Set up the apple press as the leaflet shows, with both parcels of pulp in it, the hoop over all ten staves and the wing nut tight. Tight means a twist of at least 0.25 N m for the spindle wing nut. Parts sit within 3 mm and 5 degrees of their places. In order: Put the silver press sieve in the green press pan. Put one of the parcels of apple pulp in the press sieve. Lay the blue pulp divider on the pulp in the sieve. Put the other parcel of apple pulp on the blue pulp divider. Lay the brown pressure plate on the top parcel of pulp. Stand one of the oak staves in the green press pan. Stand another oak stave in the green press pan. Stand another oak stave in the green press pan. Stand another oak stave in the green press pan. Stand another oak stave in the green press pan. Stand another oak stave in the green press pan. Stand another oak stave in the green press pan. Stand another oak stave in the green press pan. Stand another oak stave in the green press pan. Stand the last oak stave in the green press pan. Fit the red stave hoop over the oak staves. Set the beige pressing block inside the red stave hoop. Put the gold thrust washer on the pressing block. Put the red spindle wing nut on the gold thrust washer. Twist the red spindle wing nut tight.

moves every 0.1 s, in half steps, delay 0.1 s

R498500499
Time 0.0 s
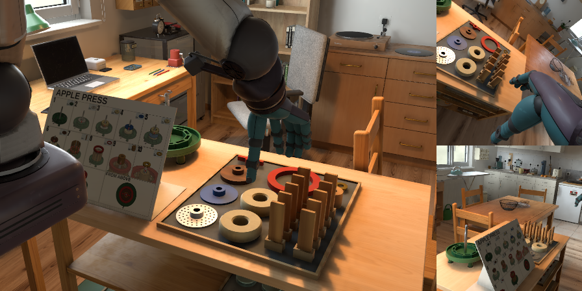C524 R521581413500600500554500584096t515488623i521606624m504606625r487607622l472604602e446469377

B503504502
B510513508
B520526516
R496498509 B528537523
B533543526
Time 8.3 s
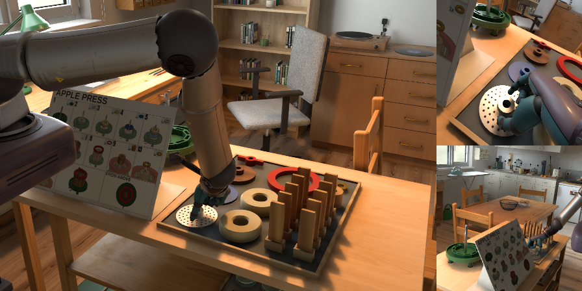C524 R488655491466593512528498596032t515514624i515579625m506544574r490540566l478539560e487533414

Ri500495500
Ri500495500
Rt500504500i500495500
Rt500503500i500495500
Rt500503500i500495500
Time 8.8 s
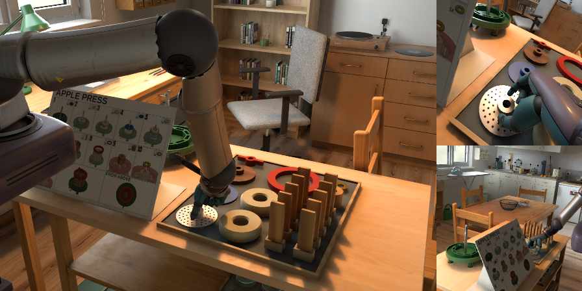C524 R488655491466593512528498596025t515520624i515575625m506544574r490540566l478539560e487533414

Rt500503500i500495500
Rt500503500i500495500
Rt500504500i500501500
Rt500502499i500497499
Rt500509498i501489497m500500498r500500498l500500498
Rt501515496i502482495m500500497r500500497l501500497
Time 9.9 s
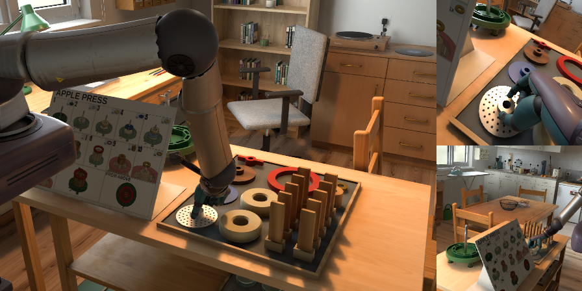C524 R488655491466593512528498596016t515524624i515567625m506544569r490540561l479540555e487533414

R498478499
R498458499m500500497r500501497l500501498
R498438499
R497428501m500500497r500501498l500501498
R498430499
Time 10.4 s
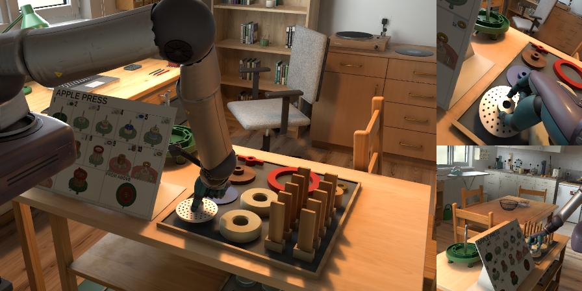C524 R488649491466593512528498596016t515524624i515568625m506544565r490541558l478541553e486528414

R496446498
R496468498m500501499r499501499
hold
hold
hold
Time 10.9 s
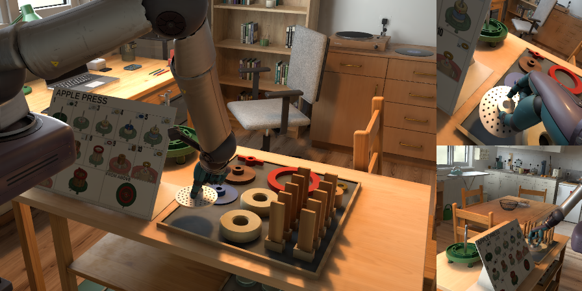C524 R488640491466593512528498596016t515524624i515568625m506545563r490542557l478541551e483519414

hold
R498488516
R496476537
R493458569500498500500
R491446591500496500500
R488436608500496500500e486450592
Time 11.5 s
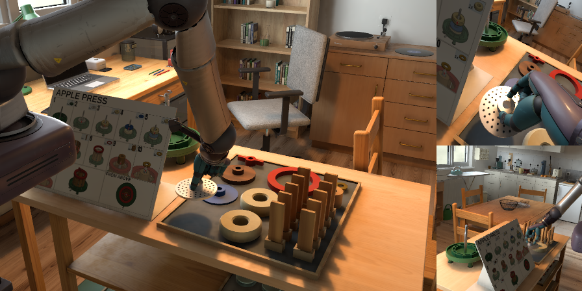C524 R487636498466593511527498596017t515524624i515568625m506545563r490542556l478541551e483516418

R485432615500496500500e481448598
R482430618501494498500e474448600
R477430618
R476432618501494498500
R474434617500496500500
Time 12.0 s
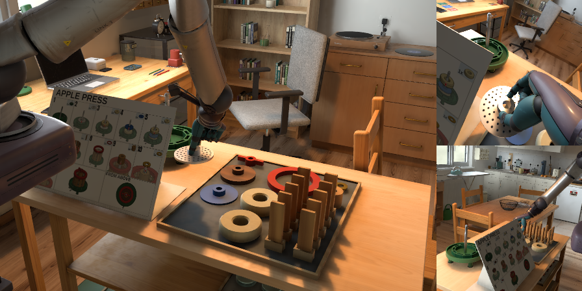C524 R485624520466593510524498597016t515524624i515568625m506545563r490542556l478541551e479506438

R471438618500494500500
R469440619
R464440619500494500500
R460442620500494500500
R456444618503494499500
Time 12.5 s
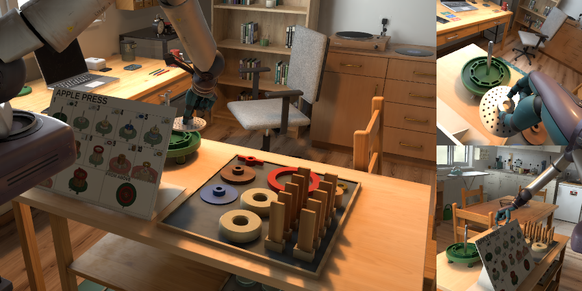C524 R479611544465593508520499598016t515525624i515567625m506545563r490542556l478541551e471499458

R451448618503494499500
R450450618500494500500
R445452618500492500500
R445454618500492500500
R446460616
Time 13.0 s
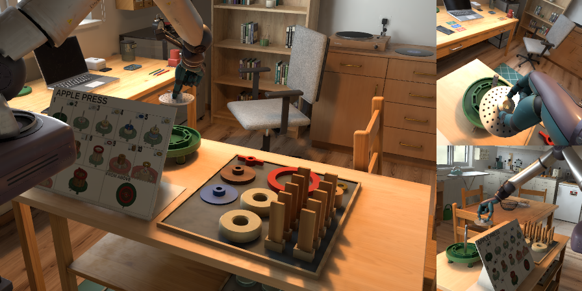C524 R468600572465593507515499599016t515525624i515567625m506545563r490542556l478541551e460498475

R450476607500494500500
R456494592501494498500
R471512561
R485522531
R494518508502500501500
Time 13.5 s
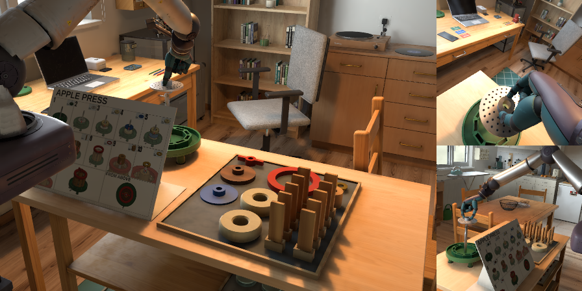C524 R459597590465594505511499599016t515525624i515568625m506545563r490542556l478541551e451503490

hold
hold
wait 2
R501498498
R501500498
R503506497
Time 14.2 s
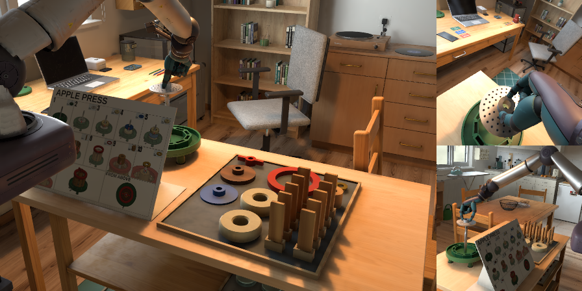C524 R459600592465593505511498599016t515525624i515567625m506545563r490542556l478541551e451506491

R503514497498500499500
R503520497
R502526496
R501536498
R501550498
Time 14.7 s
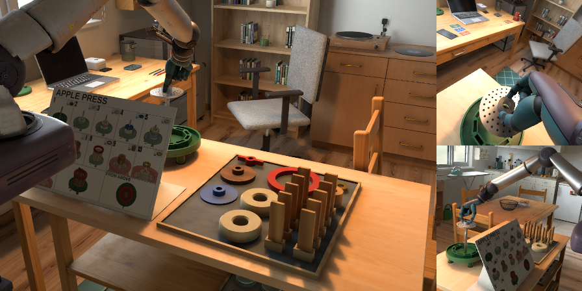C524 R459604592465594505511499599016t515525624i515567625m506545563r490542556l478541551e452508492

R501572498e514550519
R499594497t500518496r500501499e518564520
R499610497e521578522
R499618497e523590522
R502618496
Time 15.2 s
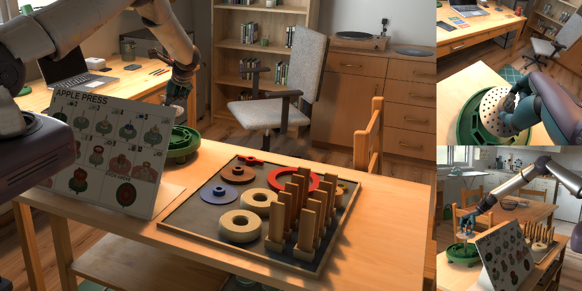C524 R459621592465594504510499599017t514524624i515567625m506545563r490543556l478541551e455518495

R500612496
R500592496
R499570497
R499548497
R499534497
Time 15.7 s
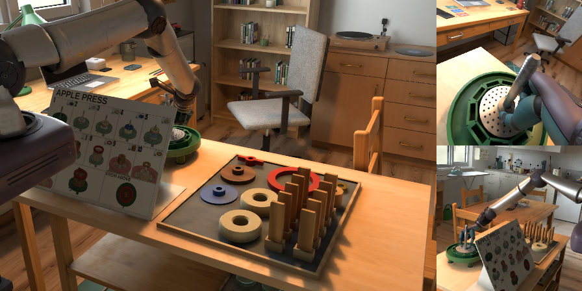C524 R459641592465593504510499599016t514524624i515567625m506545563r490543556l478541551e459535498

R501520498
hold
hold
R499498497
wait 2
Rt501509498i502492498
Rt501500500i500499500
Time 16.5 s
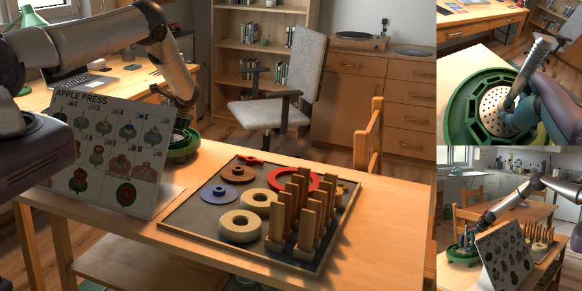C524 R459645592465594505511499599017t514524624i515568625m506545563r490543556l478541551e459539498

Rt500498500i500502500
Rt500496500i500504500
Rt500492500i500508500m500499503r500499502l500500502
Ri500508500m500500506r501497503l500499504
Rt501496500i500504500m500500506r500498506l500499503
Ri500501500m500500506r500499504l501498505
R504490495m500499505r500500503l500500503
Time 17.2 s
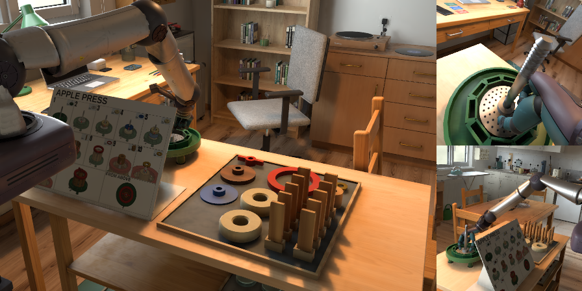C524 R459645592465594505511499599030t514516624i515577625m506544568r490540559l478541554e459539498

R511472494m500499504r500500502
R529454477501504498500m500500503r500500502l500500502
R547444454501510498500r500500502
R564444427500516496500r500500502
R575450407500520496500r500500502
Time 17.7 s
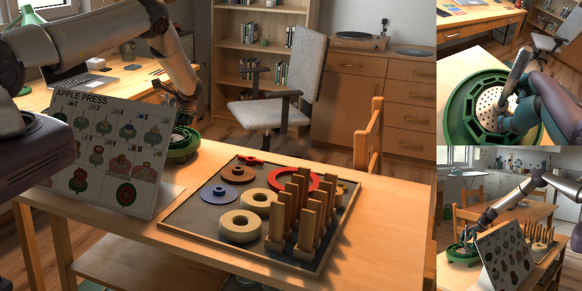C524 R463640589466594506513499599029t515516624i515577625m506544574r490540564l478540559e462533495

R577456396500522496500
R580462390498524495500l501499501
R580464388498524495500
R580468388498524495500
R580474388498524495500
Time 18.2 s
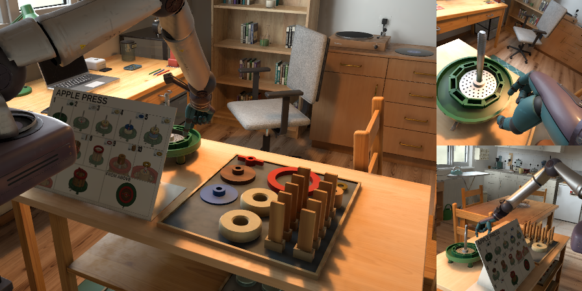C524 R480631569470595510528498596029t515516624i515577625m506544574r490540566l479539560e472519478

R582480389498526495500
R583488387498526495500
R583496387497526497500
R581504386497524497500
R580512388498524495500
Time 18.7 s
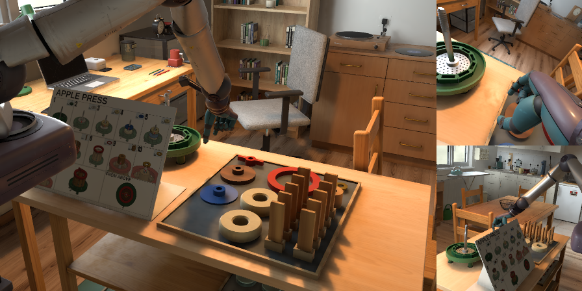C524 R495627549476596514544498590029t515516624i515577625m506544574r490540566l479539560e479513458

R580518388498524495500
R580524390498526495500
R580528390498526495500
R579530392498524495500
R575534397497524497500
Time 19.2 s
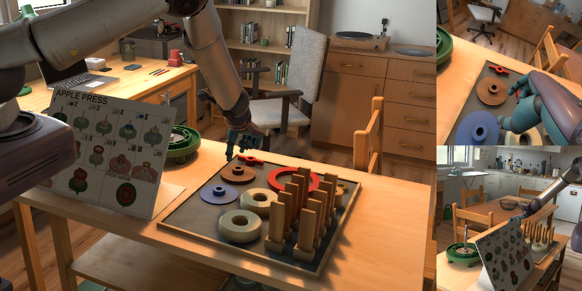C524 R515631524482597516561498579029t515516624i515577625m506544574r490540566l479539560e484516440

R570536403497522497500
R553536424497518497500
R533534451
R514526476
hold
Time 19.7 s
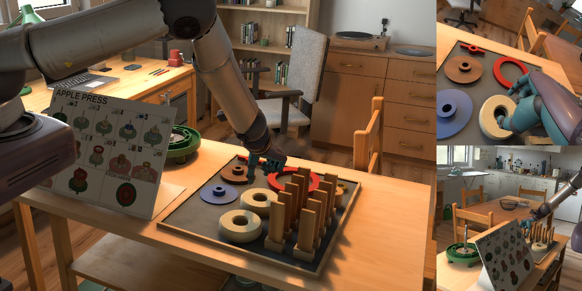C524 R528639506486598517571498570029t515516624i515577625m506544574r490540566l479539560e486522427

R499506497
hold
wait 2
Rt500499500i500503500m500500501
Rt500487501i501517498m499504512r500500506l500500501
Rt500468496i503531494m498527534r498509529l500500515
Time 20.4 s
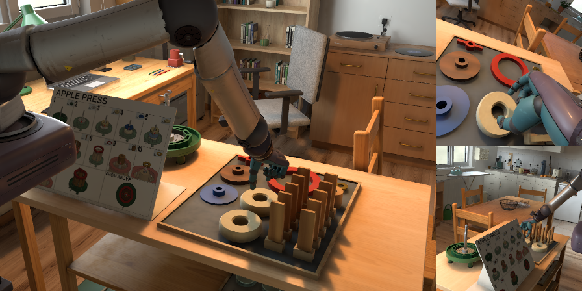C524 R529641505487598517572498570029t515516624i515577625m506544574r490540566l479539560e487525427

Rt500455487i505545485m497564538r496544548l497521540
Rt500464484i505533486m499578520r495579536l492563539
Rt499478486i504520489m500557502r496576511l490584508
Rt500491491i502508494m500526494r502545494l494562488
Rm500511496r503516493l499525484
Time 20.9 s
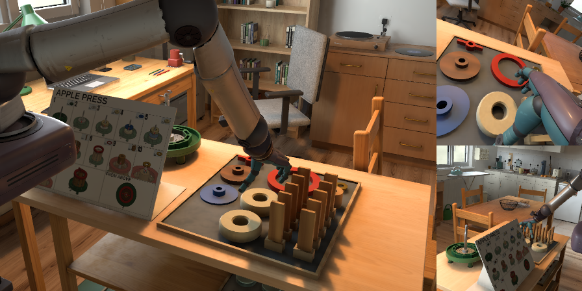C524 R529641505487598517572498570096t515468611i520625610m504620613r485610615l472595605e487525427

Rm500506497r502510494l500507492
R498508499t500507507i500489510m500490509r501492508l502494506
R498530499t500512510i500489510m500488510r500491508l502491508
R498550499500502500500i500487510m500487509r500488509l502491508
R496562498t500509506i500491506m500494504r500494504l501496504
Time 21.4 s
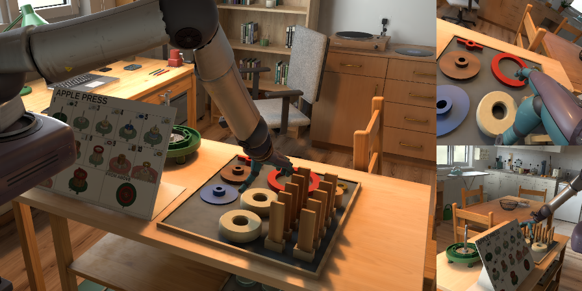C524 R529642505487598517572498570096t515470612i521622615m504621617r488620614l471616593e487526427

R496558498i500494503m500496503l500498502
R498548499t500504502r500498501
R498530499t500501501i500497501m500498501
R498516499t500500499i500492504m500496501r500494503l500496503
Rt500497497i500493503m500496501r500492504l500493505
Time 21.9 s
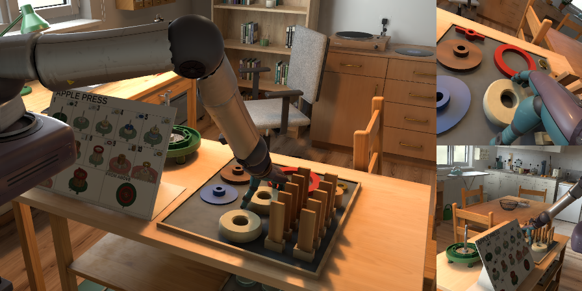C524 R530653505487598517572497569096t515480619i521613620m504615621r488614617l472611598e489537425

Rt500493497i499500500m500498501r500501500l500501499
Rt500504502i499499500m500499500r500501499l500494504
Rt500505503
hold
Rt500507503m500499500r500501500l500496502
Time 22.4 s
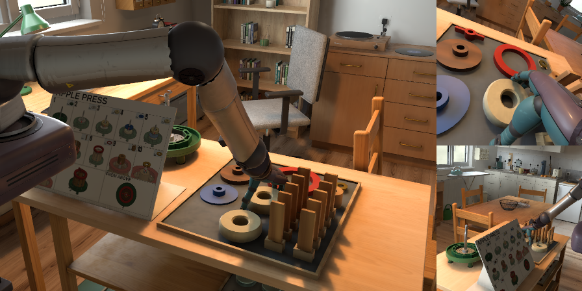C524 R530654505488598518572496569096t515480619i522613620m504615620r488612619l472603603e490539424

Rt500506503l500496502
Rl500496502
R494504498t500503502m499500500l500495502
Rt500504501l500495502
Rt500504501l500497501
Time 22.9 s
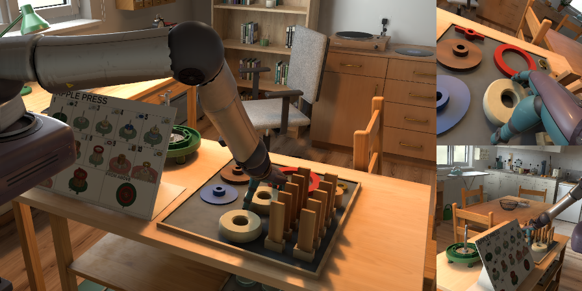C524 R530654505488598518572496569096t515487623i522613620m504616620r487613619l472595607e490539424

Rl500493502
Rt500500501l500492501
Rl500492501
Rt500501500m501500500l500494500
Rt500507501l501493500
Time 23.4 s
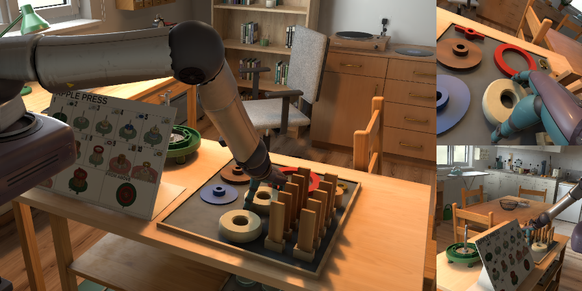C524 R530654505488598517572497569096t515490623i521613620m503616620r487613619l472587609e490539424

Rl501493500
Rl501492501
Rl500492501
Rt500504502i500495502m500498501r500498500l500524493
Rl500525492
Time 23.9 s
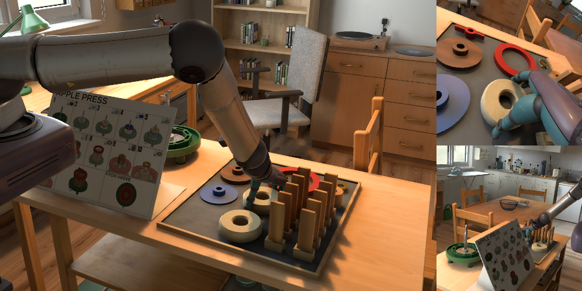C524 R530654505488598517572497569096t515495624i521612621m504616620r487613619l472581609e490538425

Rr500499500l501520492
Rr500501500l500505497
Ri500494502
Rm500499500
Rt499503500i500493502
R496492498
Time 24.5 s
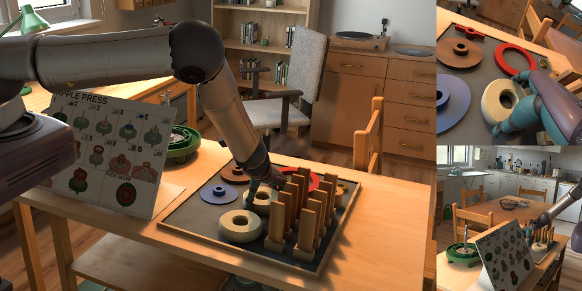C524 R530654505487598517572497569096t515497626i521612621m504614621r488612619l472604603e490538425

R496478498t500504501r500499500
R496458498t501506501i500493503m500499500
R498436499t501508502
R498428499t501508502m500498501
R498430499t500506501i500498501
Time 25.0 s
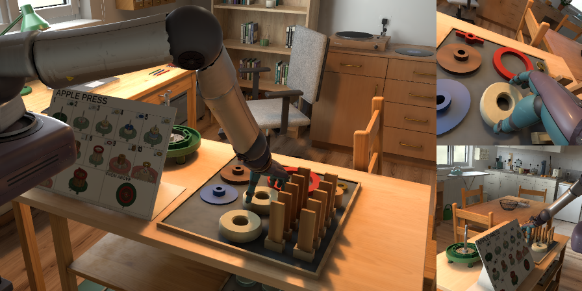C524 R529647505487598517572497569091t515503627i521605624m504613620r488611619l472604602e489533425

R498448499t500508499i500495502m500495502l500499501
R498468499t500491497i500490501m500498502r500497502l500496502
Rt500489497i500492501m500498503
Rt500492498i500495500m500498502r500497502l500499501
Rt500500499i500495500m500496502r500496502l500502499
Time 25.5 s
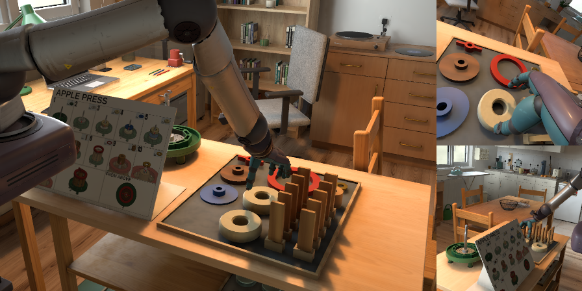C524 R529639505487598517572498569086t515501625i521595625m504610623r488609620l472601604e487523427

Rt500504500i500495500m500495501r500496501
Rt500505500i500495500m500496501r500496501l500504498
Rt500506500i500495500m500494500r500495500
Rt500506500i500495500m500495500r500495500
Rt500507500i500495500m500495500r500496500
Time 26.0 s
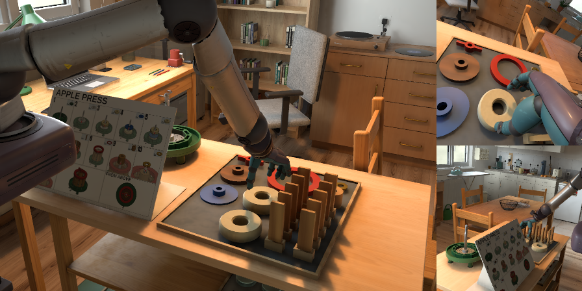C524 R529639505487598517572498569074t515506624i521588625m504602625r488602622l472605602e487523427

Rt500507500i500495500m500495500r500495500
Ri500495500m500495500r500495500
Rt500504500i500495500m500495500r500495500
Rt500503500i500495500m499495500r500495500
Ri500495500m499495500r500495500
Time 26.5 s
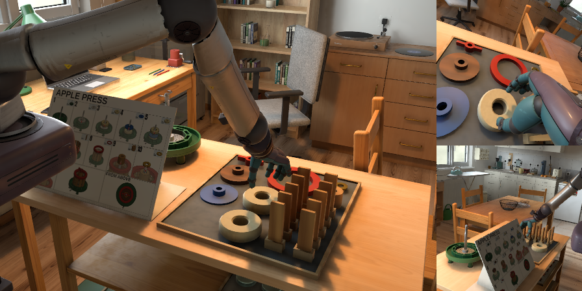C524 R529639505487598517572498569058t515514624i521580625m504594625r488595622l472605602e487523427

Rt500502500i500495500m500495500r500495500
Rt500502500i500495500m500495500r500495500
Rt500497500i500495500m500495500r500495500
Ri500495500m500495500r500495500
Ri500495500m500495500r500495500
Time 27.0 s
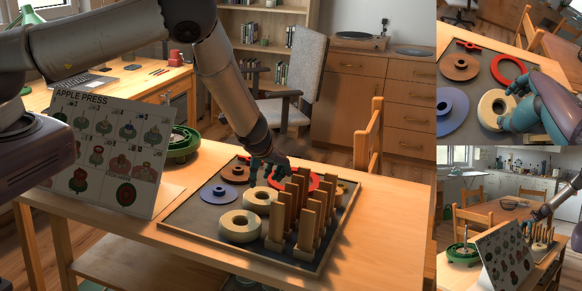C524 R529639505487598517572498569050t515515624i521572625m504586625r488587622l472605602e487523427

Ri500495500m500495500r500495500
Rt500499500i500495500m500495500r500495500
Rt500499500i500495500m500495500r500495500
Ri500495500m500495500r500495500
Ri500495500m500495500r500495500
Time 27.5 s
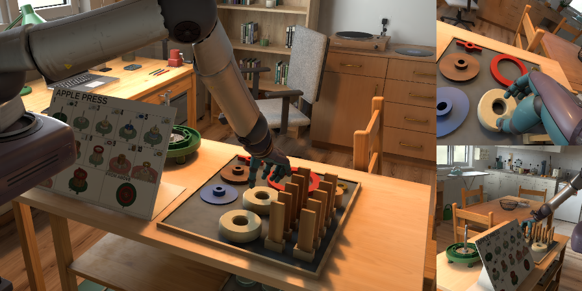C524 R529639505487598517572498569045t515512624i521564625m504579625r488579622l472605602e487523427

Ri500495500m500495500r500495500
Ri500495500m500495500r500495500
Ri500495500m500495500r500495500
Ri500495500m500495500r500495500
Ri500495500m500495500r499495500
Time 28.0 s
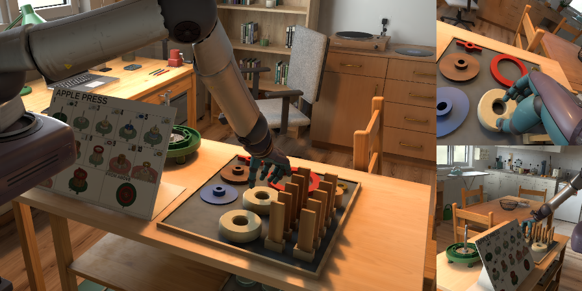C524 R529639505487598517572498569037t515512624i521557626m504571625r488571622l472605602e487523427

Ri500494500m500495500r499495500
R499490502500496500500t500498500i500519501m500515500r500512500l502482507
R503476508500490500500t500486500i500536501m500524501r500524501l499496502
R506482511500484500500t500477499i500550498m500534501r499533500l500504497
R507506514500482500500t500475495i500541493m500533495r500533496l499518490
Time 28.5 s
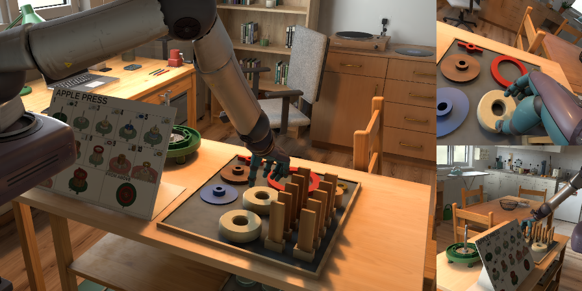C524 R530638506486598516570498571063t515504625i521579628m504585626r487585623l473594607e486522428

R506530511500484500500t500483495i500525493m500523495
R502538505t500491496i500511495r501513496
R499528502
R497514501501500498500t500498499
hold
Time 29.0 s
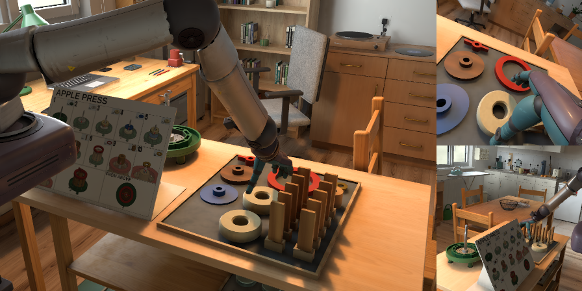C524 R531642507485598515564498577096t515482620i521612620m504613622r488613618l472610599e488526431

hold
hold
R498518499
R499536497
R497550497
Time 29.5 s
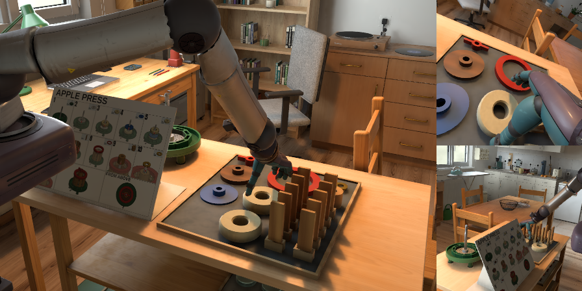C524 R531645508486598515564497577096t515481619i521613620m504613622r488614618l472610598e488528430

R499550497
R496542498
R498532499
hold
hold
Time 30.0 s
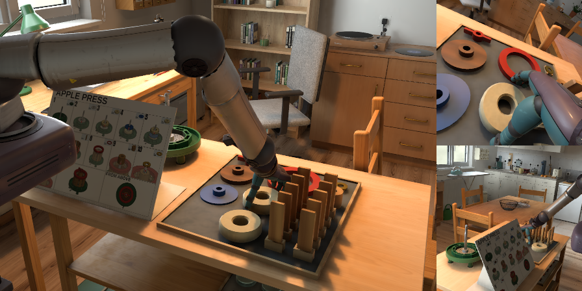C524 R531654507485598515564498577096t515481619i521613620m504613622r488614618l472610598e490537429

R498500499
hold
Rt500506503i500495503m500494503r500494503l500492505
hold
Ri500494503m500494503l500493504
Rt500504502i500494503m500495502r500495501l499495503
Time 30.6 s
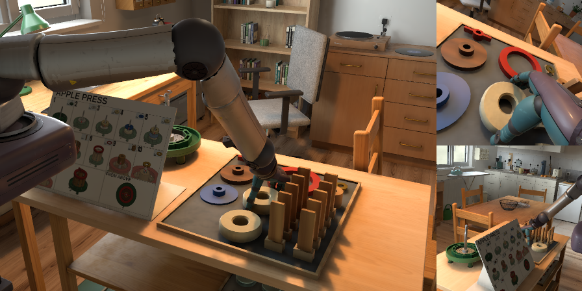C524 R531654507486598515564497577096t515485622i521609623m504608624r488608621l473601604e490538429

Rm500495501r500496501l499495503
Rt500504501m500495500r500495501l500495502
Rt500505502i500498501m500501500r500494500l500496502
Rt500506502m500499500r500497500l500507497
Rt500519504i500492502m500495501
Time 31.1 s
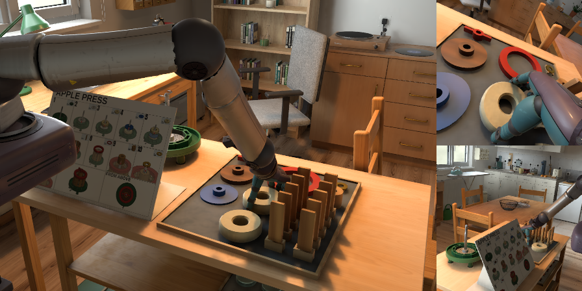C524 R531654507486598515564497577096t515488623i521604625m504605625r488601622l473592608e490538429

Rt501533504i499485503m500489501
Rt501536503i499483503m500489501
Rt501538503i499481504m500486500r500497500l500498501
Rt501538503i499481504
hold
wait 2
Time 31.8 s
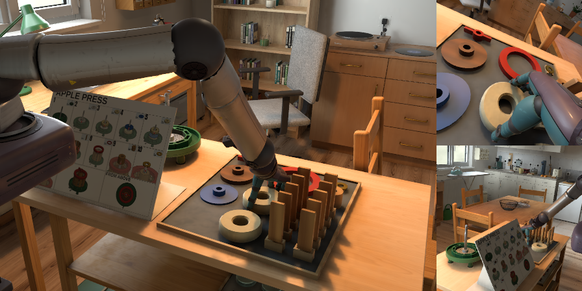C524 R531654507486598516564497577096t515490624i521602625m504603625r488598622l472598606e490538429

R498494499
R498480499
R498460499
R498436499
R496426498
R498428499
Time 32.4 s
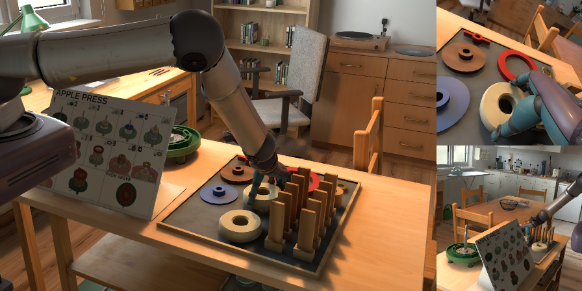C524 R531649507486598515564497577096t515491624i521602625m504603625r488598622l472598606e489534429

R498444499
R498466499
hold
hold
hold
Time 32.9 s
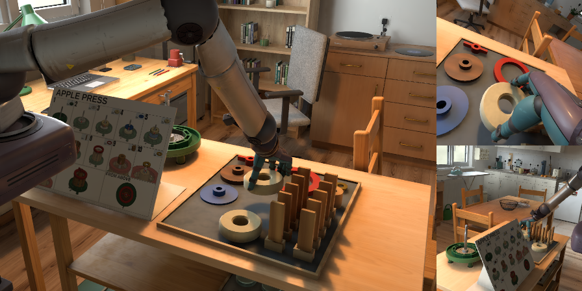C524 R531640507486598515564497577096t515491624i521602625m504603625r488598622l472598606e487524430

hold
R486484514500496500500
R473470528500494500500
R453450552502488501500
R439438570501484503500
R430428582501480503500
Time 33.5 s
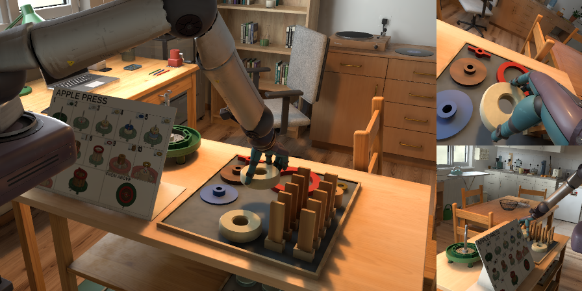C524 R528636511485598515562497579096t515491624i521602625m503603625r488598622l472598606e486521432

R423424587501478503500
R420424590503478503500
R419424592503478503500e461442568
R419426592503478503500
R418428594501478503500
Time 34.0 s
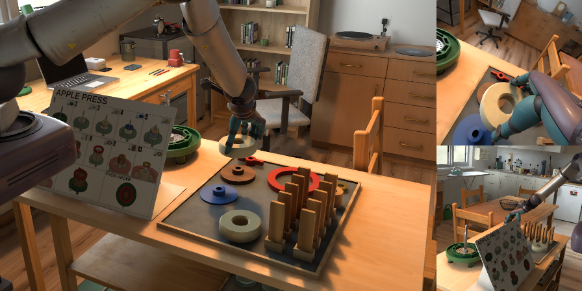C524 R513621529481597514549497587096t515491624i521602625m503603625r488598622l472598606e480509444

R416430595501476503500
R416432595503476503500
R415436597502476505500
R415440597502476505500
R414446599503476503500
